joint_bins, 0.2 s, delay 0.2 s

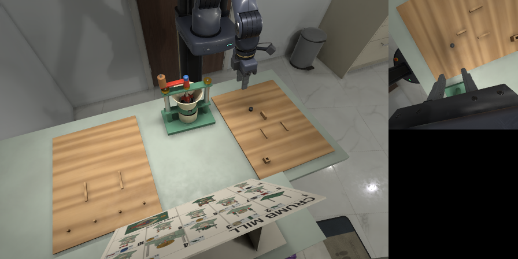R joints 9 37 87 6 54 -95, 525 -52 1012, 6 8 -100, 99 -12 4, 38. Torso joints 584. Base. Camera 1036 -458 1582, -53 22 -82, 37 93 0

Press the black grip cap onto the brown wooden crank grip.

118 143 123 121 120 125 84 128 128 128 128
